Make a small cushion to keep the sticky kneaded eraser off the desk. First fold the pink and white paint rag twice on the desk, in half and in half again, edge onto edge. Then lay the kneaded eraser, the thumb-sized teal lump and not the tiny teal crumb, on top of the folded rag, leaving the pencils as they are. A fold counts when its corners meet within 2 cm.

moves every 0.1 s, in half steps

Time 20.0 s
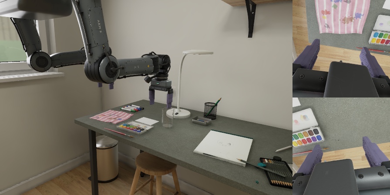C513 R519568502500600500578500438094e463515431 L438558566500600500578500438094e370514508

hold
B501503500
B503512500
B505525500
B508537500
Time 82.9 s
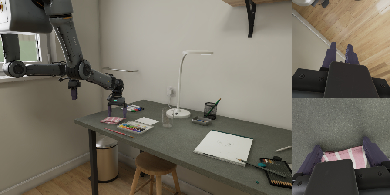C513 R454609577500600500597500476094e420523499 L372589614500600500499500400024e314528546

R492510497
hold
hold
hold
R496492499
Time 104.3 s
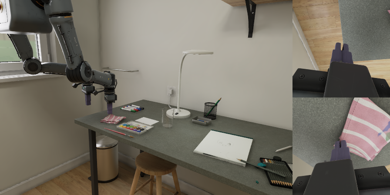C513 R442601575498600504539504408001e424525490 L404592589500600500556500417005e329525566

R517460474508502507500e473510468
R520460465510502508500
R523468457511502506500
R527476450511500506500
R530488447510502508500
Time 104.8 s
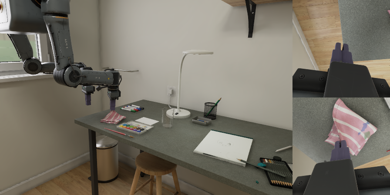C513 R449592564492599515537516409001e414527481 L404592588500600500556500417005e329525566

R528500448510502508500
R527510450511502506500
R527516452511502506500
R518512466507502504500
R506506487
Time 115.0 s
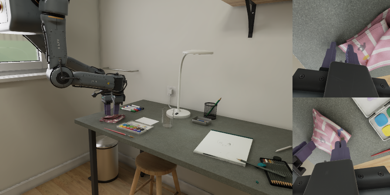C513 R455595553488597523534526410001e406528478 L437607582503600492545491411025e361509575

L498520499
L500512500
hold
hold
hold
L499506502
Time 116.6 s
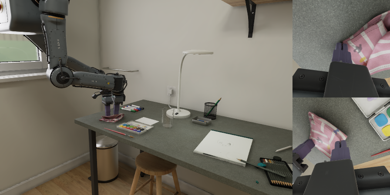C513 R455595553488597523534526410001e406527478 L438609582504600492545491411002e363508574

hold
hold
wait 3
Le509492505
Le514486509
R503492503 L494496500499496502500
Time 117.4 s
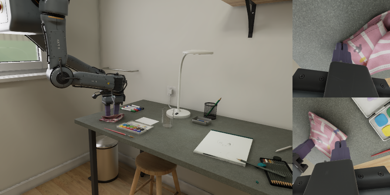C513 R456595553488597523534526410001e406528478 L438609582504600492545491411002e364506576

R508478509498502499500 L493476502501488503500
R513466519496502499500 L493454508502482501500
R518458527494504498500 L492442516502480501500
R522454530492504497500 L487436525501476503500
R523450533491506497500 L482430534501472504500
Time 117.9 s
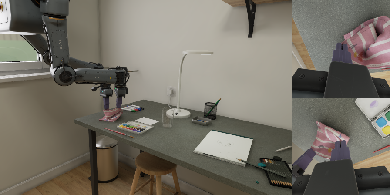C513 R459585558489598519532522408001e406526487 L435597585504600494559493420002e355512577

R524446535491506497500 L478426541501470504500
R527444540493506496500 L481424544503468503500
R531442540493506496500e527490534 L491426546503468503500
R532442538491506495500e532488532 L506426546503468503500e527494471
R533442540491506495500e539486536 L516426546503468503500e536490468
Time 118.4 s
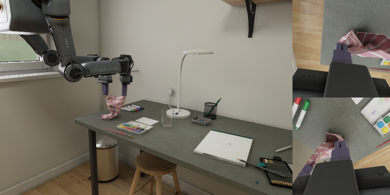C513 R468568570495599511527512404001e412523498 L433574598503600497582496443002e355513573

R535442539491506497500e543482542 L523428544503468505500
R535442541491506497500e544478544 L528426543503470505500
R534442543491506495500 L530426544503470503500e549460512
R535442541491506495500 L528428543503468503500e549452525
R535442541491506495500 L530428544503470503500e542452525
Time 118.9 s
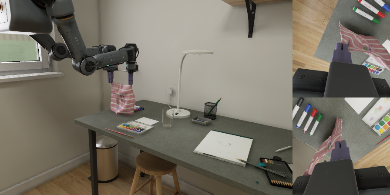C513 R477552581499600502522503402001e425517510 L440554610500600500595500469002e368504573

R528454530492506497500 L523446533502478501500
R513478513 L510474514502488501500
R499498502500500500500
L498502499500500500500
hold
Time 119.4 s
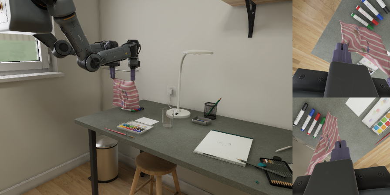C513 R480548584500600500520500402001e429513514 L442549613500600500597500476002e371500575

hold
hold
hold
hold
hold
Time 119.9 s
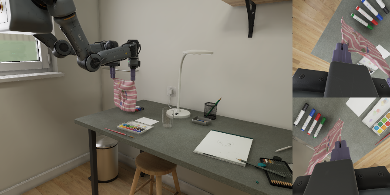C513 R480548584500600500520500402001e429513514 L442549613500600500597500476002e371500575

hold
hold
hold
hold
hold
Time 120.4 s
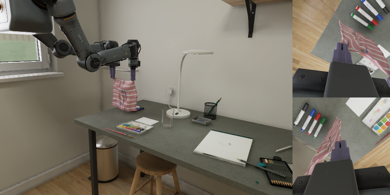C513 R480548584500600500520500402001e429513514 L442549613500600500597500476002e371500575

hold
hold
hold
hold
hold
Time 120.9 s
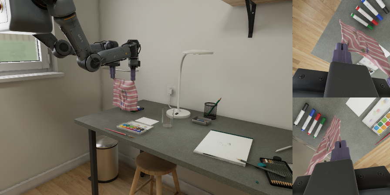C513 R480548584500600500520500402001e429513514 L442549613500600500597500476002e371500575

hold
hold
hold
hold
hold
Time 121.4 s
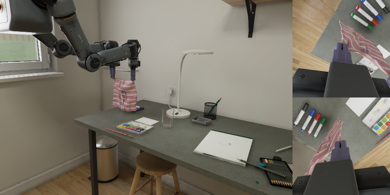C513 R480548584500600500520500402001e429513514 L442549613500600500597500476002e371500575

hold
hold
hold
hold
hold
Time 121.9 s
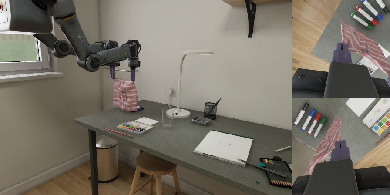C513 R480548584500600500520500402001e429513514 L442549613500600500597500476002e371500575

hold
hold
hold
hold
hold
hold
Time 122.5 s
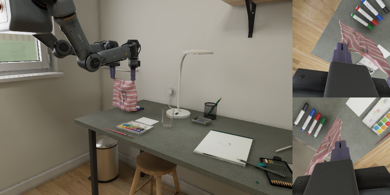C513 R480548584500600500520500402001e429513514 L442549613500600500597500476002e371500575

R497500501 L497500501
R495500503 L495500503 B500498500
R492500506 L492500506 B500495500
R491500508 L491500508 B500493500
R490500511 L488500511 B499491500
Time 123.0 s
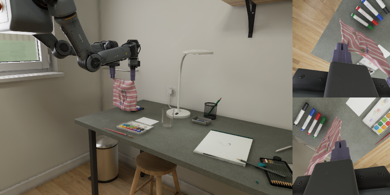C513 R479548584500600500520500402001e430513514 L442549613500600500597500476002e372501574

R484500516 L484500516 B499489500
R482500517 L482502517 B499488500
R481500519 L482500517 B499486500
R479498520 L479500520 B499485499
R477500518 L479500520 B500485499
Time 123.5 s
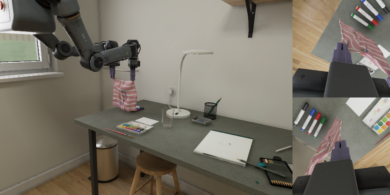C513 R479548584500600500520500402001e435513510 L442549613500600500597500476002e376502569

R479500520 L477500520 B500485500
R477500524 L476498522 B499485500
R477500520 L477500520 B499485500
R477500518 L479502518 B499485500
R479500518 L481500519 B499486500
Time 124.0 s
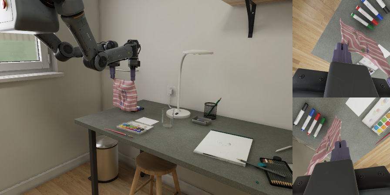C513 R479548584500600500520500402001e440511507 L442549613500600500597500476002e380504563

R484500518 L482498517 B499488500
R484500516 L482500515 B500489500
R485500512 L485500514 B500491500
R491498509 L490500511 B500493500
R491500508 L491500508 B499495500
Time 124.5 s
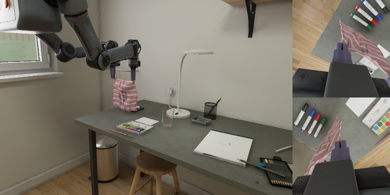C513 R480548584500600500520500402001e443510505 L442549613500600500597500476002e383505560

B499497500
R497500501
hold
hold
hold
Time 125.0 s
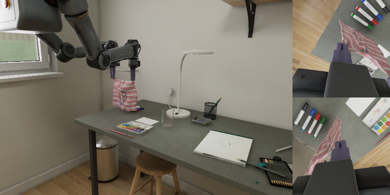C513 R479548584500600500520500402001e444510504 L442549613500600500597500476002e383505560

hold
hold
hold
hold
hold
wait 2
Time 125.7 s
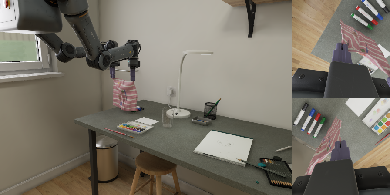C513 R479548584500600500520500402001e444510504 L442549613500600500597500476002e383505560

hold
Le489512496
Le478520495
Le477520494
Le478516495
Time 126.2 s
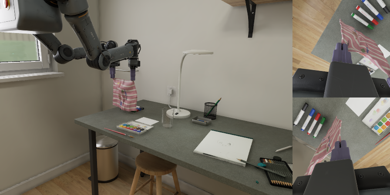C513 R479548584500600500520500402001e444510504 L442549613500600500597500476002e380508559

Le480516497
Le480514497
Le481514500
Le480512502
hold
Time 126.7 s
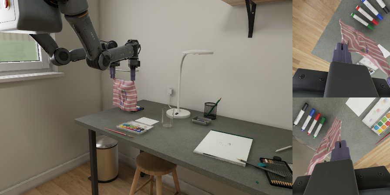C513 R479548584500600500520500402001e444510504 L442549613500600500597500476002e375512558

Le484508505
R504506501 L499504504
R508518501 L496514511
R501530490 L488524504
R484536472 L473532485
